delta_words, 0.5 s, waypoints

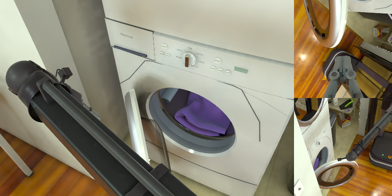R -177 526 435, 54 83 10, 82 -55 16, 0. Camera 1417, -6 73 68, 100 9 0

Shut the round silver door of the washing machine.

R down 127 tipright 1 open 1
